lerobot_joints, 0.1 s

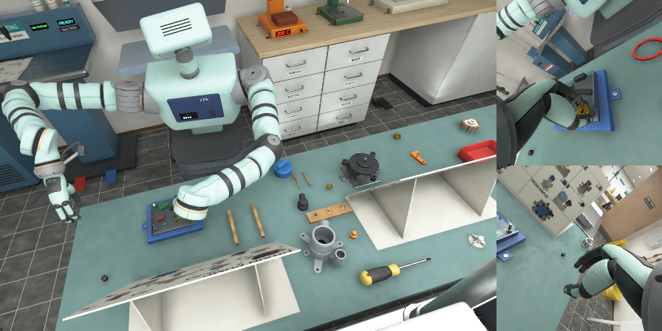R joints 119 100 -95 116 -110 67 -162, 528 -318 154, 0 0 -100, 99 17 0, 35, tips 12 16 105, 18 63 105, 3 63 106. L joints 93 22 -51 60 149 -120 -39, 527 -34 58, 0 -1 -100, 73 68 -1, 17, tips 14 -24 104, 18 -54 105, 3 -54 105. Torso joints 156. Base. Camera 973 163 738, -67 0 -74, 9 99 -8
{"right_j1.pos": 119.0, "right_j2.pos": 99.8, "right_j3.pos": -94.6, "right_j4.pos": 116.4, "right_j5.pos": -109.5, "right_j6.pos": 66.9, "right_j7.pos": -162.3, "right_grip.pos": 44, "right_thumb_x.pos": 12.4, "right_thumb_y.pos": 15.5, "right_thumb_z.pos": 104.7, "right_index_x.pos": 17.9, "right_index_y.pos": 63.1, "right_index_z.pos": 105.2, "right_middle_x.pos": 3.3, "right_middle_y.pos": 63.4, "right_middle_z.pos": 105.6, "left_j1.pos": 92.9, "left_j2.pos": 22.4, "left_j3.pos": -51.3, "left_j4.pos": 59.6, "left_j5.pos": 148.8, "left_j6.pos": -119.5, "left_j7.pos": -38.6, "left_grip.pos": 22, "left_thumb_x.pos": 14.2, "left_thumb_y.pos": -23.6, "left_thumb_z.pos": 104.4, "left_index_x.pos": 17.6, "left_index_y.pos": -53.8, "left_index_z.pos": 104.8, "left_middle_x.pos": 3.3, "left_middle_y.pos": -53.5, "left_middle_z.pos": 105.3, "t1.pos": 155.8, "forward.pos": 0.0, "left.pos": 0.0, "turn_left.pos": 0.0}

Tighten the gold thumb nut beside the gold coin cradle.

{"right_j1.pos": 118.9, "right_j2.pos": 99.8, "right_j3.pos": -94.6, "right_j4.pos": 116.3, "right_j5.pos": -109.4, "right_j6.pos": 66.8, "right_j7.pos": -162.4, "right_grip.pos": 43, "right_thumb_x.pos": 12.5, "right_thumb_y.pos": 15.3, "right_thumb_z.pos": 104.7, "right_index_x.pos": 17.9, "right_index_y.pos": 63.2, "right_index_z.pos": 105.2, "right_middle_x.pos": 3.3, "right_middle_y.pos": 63.5, "right_middle_z.pos": 105.5, "left_j1.pos": 93.7, "left_j2.pos": 21.6, "left_j3.pos": -51.9, "left_j4.pos": 58.2, "left_j5.pos": 149.8, "left_j6.pos": -121.0, "left_j7.pos": -38.7, "left_grip.pos": 3, "left_thumb_x.pos": 12.2, "left_thumb_y.pos": -35.6, "left_thumb_z.pos": 100.4, "left_index_x.pos": 17.6, "left_index_y.pos": -47.8, "left_index_z.pos": 102.8, "left_middle_x.pos": 3.3, "left_middle_y.pos": -49.5, "left_middle_z.pos": 103.3, "t1.pos": 155.8, "forward.pos": 0.0, "left.pos": -0.1, "turn_left.pos": 0.0}
